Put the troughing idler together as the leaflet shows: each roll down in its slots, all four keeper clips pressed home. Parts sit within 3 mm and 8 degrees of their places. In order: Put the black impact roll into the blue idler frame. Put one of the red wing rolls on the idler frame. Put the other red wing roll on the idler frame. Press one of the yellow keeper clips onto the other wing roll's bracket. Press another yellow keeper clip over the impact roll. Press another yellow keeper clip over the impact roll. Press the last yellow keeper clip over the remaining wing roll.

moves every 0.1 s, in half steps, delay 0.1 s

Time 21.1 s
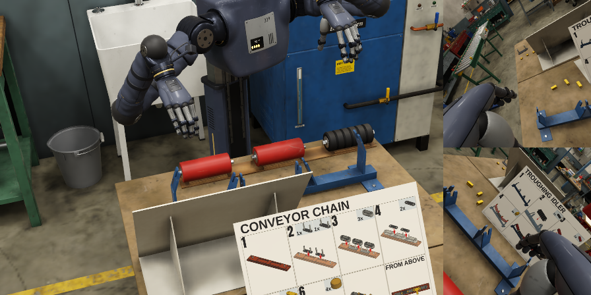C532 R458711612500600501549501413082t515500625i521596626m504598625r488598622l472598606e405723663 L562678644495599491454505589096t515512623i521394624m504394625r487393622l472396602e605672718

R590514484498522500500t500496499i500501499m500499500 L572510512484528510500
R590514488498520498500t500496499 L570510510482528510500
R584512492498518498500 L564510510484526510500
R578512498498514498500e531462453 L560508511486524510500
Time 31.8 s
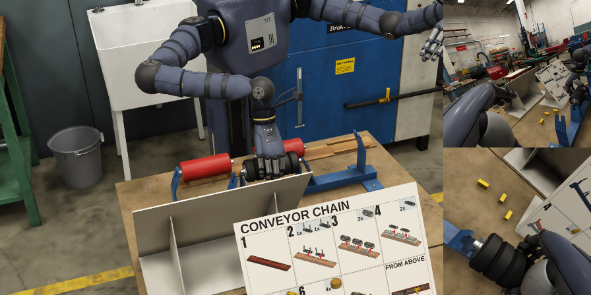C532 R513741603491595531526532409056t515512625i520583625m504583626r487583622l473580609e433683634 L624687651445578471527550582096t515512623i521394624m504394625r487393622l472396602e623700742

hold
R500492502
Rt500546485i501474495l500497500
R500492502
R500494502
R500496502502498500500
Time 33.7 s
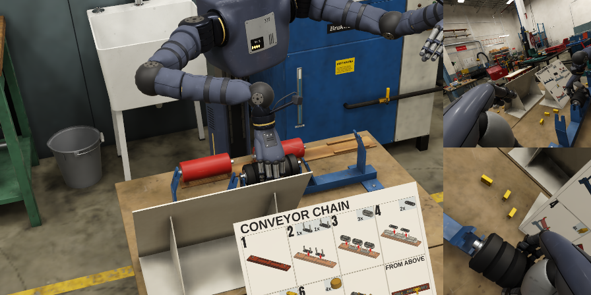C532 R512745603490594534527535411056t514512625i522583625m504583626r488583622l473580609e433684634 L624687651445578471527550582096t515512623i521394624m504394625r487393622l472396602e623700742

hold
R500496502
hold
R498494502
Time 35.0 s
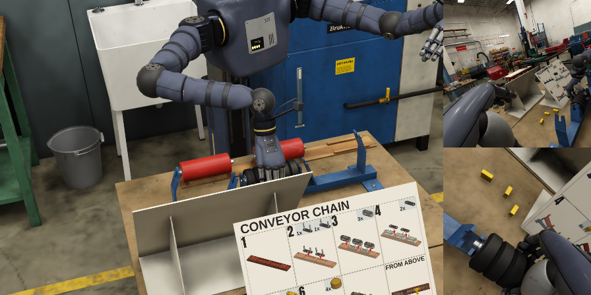C532 R512749603490593534527536410056t515512625i521583625m504583626r488583622l473580609e433686633 L624687651445578471527550582096t515512623i521394624m504394625r487393622l472396602e623700742

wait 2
R498502502t501525496i500486499m500493499r500497500l500498500
Rt500501500i500500501m500499500r500500501l500501500
Rt500499500i500502500m500502500r500502500l500502500
Rt500498500i500502500m500503500r500503500l500502500
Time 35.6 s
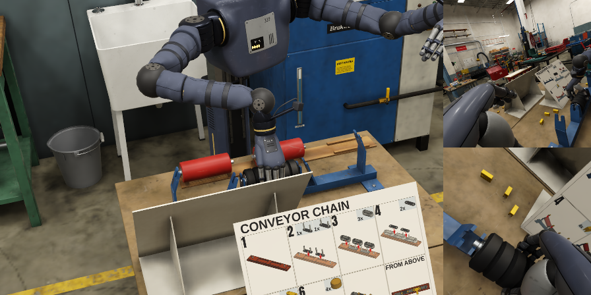C532 R512749603490594534527535410059t515510625i521584626m504584626r488584622l473581609e433686633 L624687651445578471527550582096t515512623i521394624m504394625r487393622l472396602e623700742

Rt500497500i500503500m500503500r500504499l500503500
Rt500491499i500507500m500507500r500507500l500509500
Rt500486499i500514500m500513500r500513500l500511499
Rt500490500i500509500m500509500r500509500l500511497
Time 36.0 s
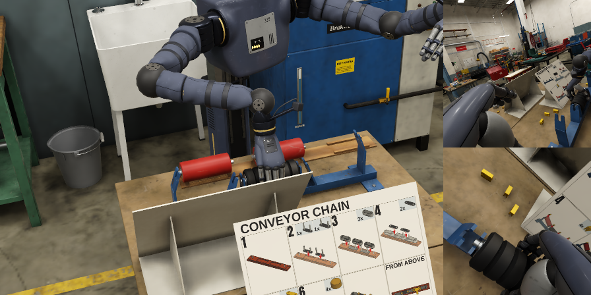C532 R512749604490593534527536410072t515504624i521591626m504590626r488591622l473589609e433686633 L624687651445578471527550582096t515512623i521394624m504394625r487393622l472396602e623700742

Rt500496500i500502499m500502499r500503500l500506498
Rt500501500i500497499r500498500
hold
Rt500501500
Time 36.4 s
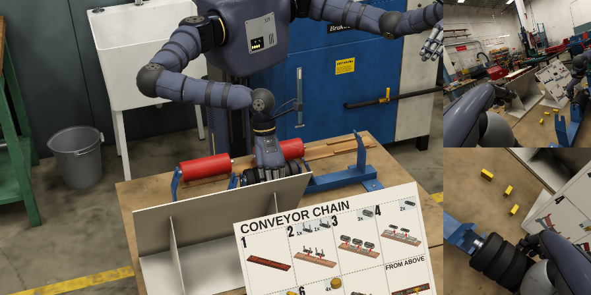C532 R512749604490593534527536410082t515498624i521595625m504595625r488596622l473597606e433686633 L624687651445578471527550582096t515512623i521394624m504394625r487393622l472396602e623700742

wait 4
R500500500
hold
hold
R502490496
R504476490e508484498 Le500500502
R506462486
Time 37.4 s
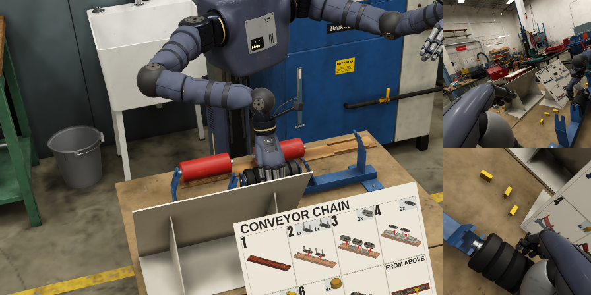C532 R513747602490593534527536410082t515498624i521595625m504595625r488596622l473597606e434684633 L624687651445578471527550582096t515512623i521394624m504394625r487393622l472396602e623700742

R506454486
R508448492
R510446502
R509458528
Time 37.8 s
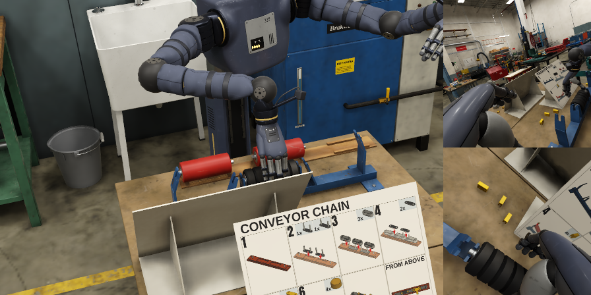C532 R514736601490594534527535410082t515498624i521595625m504595625r488596622l473597606e436681633 L624687651445578471527550582096t515512623i521394624m504394625r487393622l472396602e623700742

R507476556
R506488574502502502500
R506494582
R506498584e494492502
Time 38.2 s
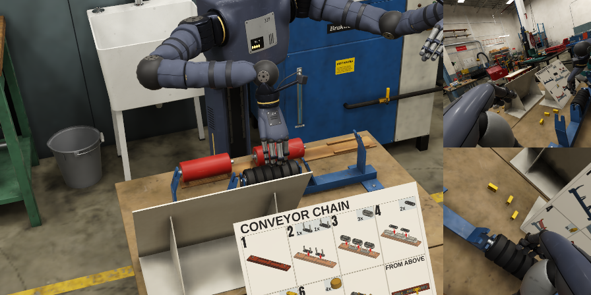C532 R516732616489593534526536410082t515498624i521595625m504595625r488596622l473597606e434680633 L624687651445578471527550582096t515512623i521394624m504394625r487393622l472396602e623700742

R504498582502500500500
R504496582
R506496582
R508504576502500500500
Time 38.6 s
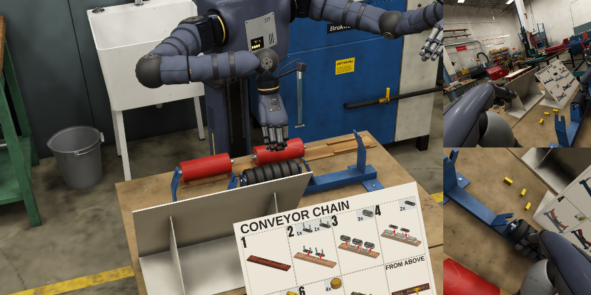C532 R517732634490593535525536410082t515498624i521595625m504595625r488596622l473597606e434678633 L624687651445578471527550582096t515512623i521394624m504394625r487393622l472396602e623700742

R509516564
R513528544
R515536524
R514540512502500500500e520508496
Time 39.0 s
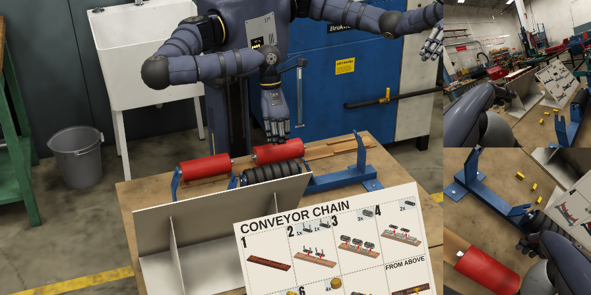C532 R520737644490593535525537411082t515498624i521595625m504595625r488596622l473597606e439680632 L624687651445578471527550582096t515512623i521394624m504394625r487393622l472396602e623700742

R512540506
R510530502
R508520502
hold
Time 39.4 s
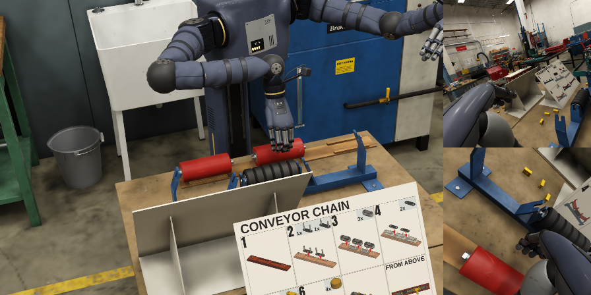C532 R522744645490593536525537411082t515498624i521595625m504595625r488596622l473597606e442682631 L624687651445578471527550582096t515512623i521394624m504394625r487393622l472396602e623700742

R500502500
R500500500
hold
R500502500
R498508504
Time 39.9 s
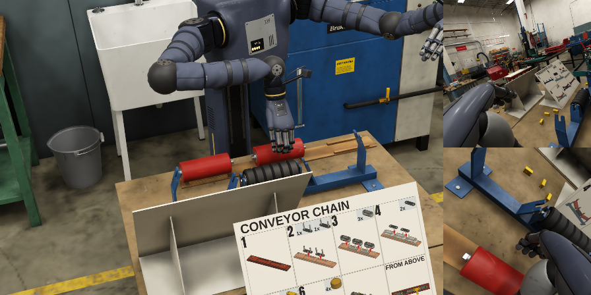C532 R522745645490593536525537411082t515498624i521595625m504595625r488596622l473597606e442683631 L624687651445578471527550582096t515512623i521394624m504394625r487393622l472396602e623700742

R498518508
R496528512e504506498
R496538516
R494542518
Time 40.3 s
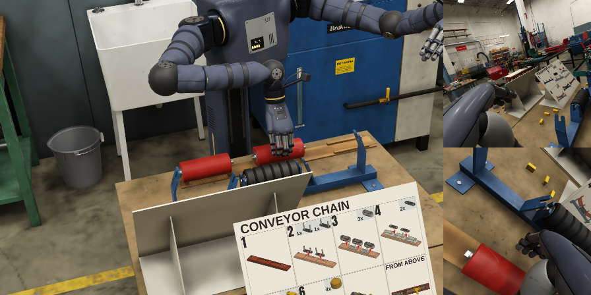C532 R522751647490593536525537411082t515498624i521595625m504595625r488596622l473597606e443684631 L624687651445578471527550582096t515512623i521394624m504394625r487393622l472396602e623699743

R494542518
R496536514
R496532512
R498522508
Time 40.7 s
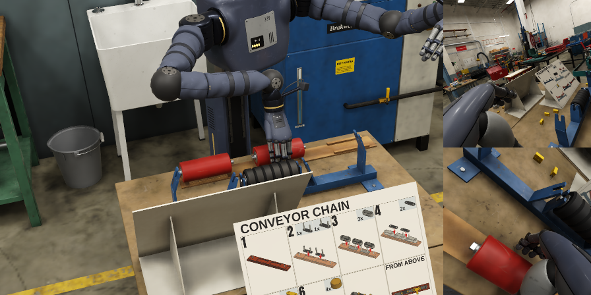C532 R521759651490593536525538411082t515498624i521595625m504595625r488596622l473597606e443689631 L624687651445578471527550582096t515512623i521394624m504394625r487393622l472396602e623700743

R500514506
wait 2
R500500500
hold
Rt500505500i500494500m500495500r500497500l500499501
Rt500506500i500493500r500496500l500498501
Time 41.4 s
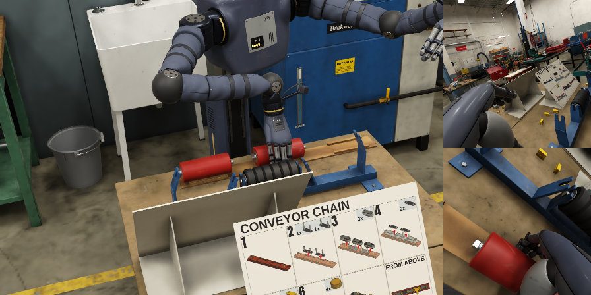C532 R521761652490593536525537411082t515498624i521595625m504595625r488596622l473597606e444690631 L624687651445578471527550582096t515512623i521394624m504394625r487393622l472396602e623699743

Rt500506500i500493500m500495500r500496500l500497501
Rt500506500i500493500m500495500r500496500l500495502
Rt500506500i500493500m500495500r500496500l500497501
Rt500505500i500499500m500495500r500496500l500491502
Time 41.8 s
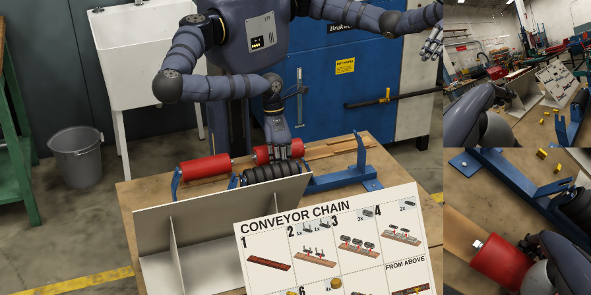C532 R521761651490593536525537411066t515506624i521586625m504588625r488590622l473592608e444690631 L624687651445578471527550582096t515512623i521394624m504394625r487393622l472396602e623699743

Rt500505500m500500501r500496500l500493501
Rt500505500r500495500l500494500
Rt500501500i500498500r500494500l500497500
Rt501516499i499489500m500494499r500498500
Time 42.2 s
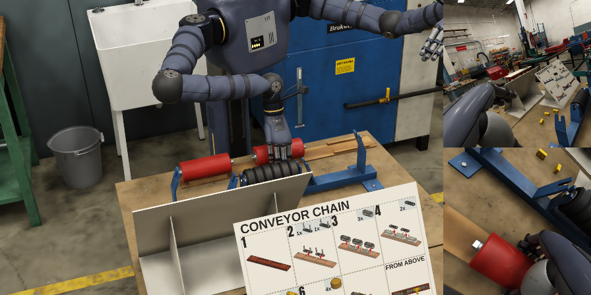C532 R521761651490593536525537411062t515511624i521586625m504588626r488586622l473584609e444690631 L624687651445578471527550582096t515512623i521394624m504394625r487393622l472396602e623699743

Rt502533493i499480498m500489498r500496499
Rt504545486i499474496m500485497r500494499
Rt504544487
R498498502t504544486i500472495m501483497r500493500l500498500
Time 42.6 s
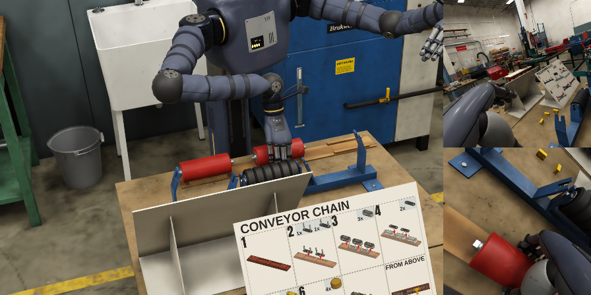C532 R521761651490593536526537411058t515513624i521585625m504587625r487585621l473583609e444690631 L624687651445578471527550582096t515512623i521394624m504394625r487393622l472396602e623699743

R498488502498502500500
R498476504496502500500
R500456504492500498500m500486497l500497500e502474498
R504442502488500496500
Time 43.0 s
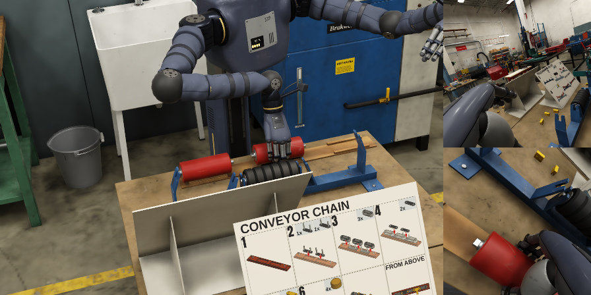C532 R520757652491594533526534410056t517513624i521585625m504585625r487585622l473582609e444687631 L624687651445578471527550582096t515512623i521394624m504394625r487393622l472396602e623700742

R508436500484500492500
R512440494482502490500
R516454490482504486500t501544485r501493499l500497500
R520468488480504482500
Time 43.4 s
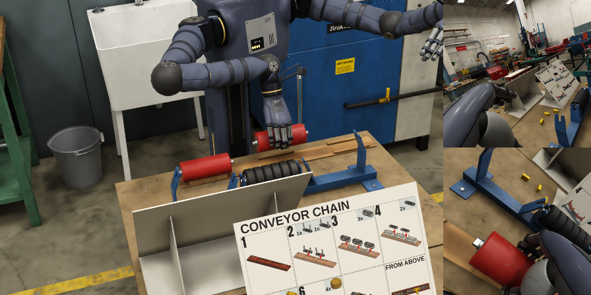C532 R523746650498598520526520406056t517513624i521585625m504585625r487584622l473581609e444683631 L624687651445578471527550582096t515512623i521394624m504394625r487393622l472396602e623700742

R524474485480504482500
R524478485480504482500
R524478485480504482500
R524476485480504480500e508494498
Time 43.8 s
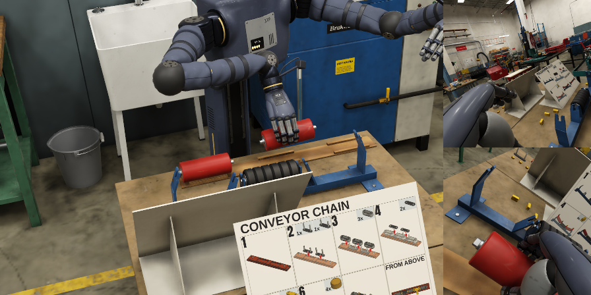C532 R529742646512599505525502403056t517513624i521584625m504585625r488584622l473580609e446683630 L624687651445578471527550582096t515512623i521394624m504394625r487393622l472396602e623700742

R522476483480504480500t500545485l500499500
R522478485480504482500
R522478485480504482500
R524478485480504480500
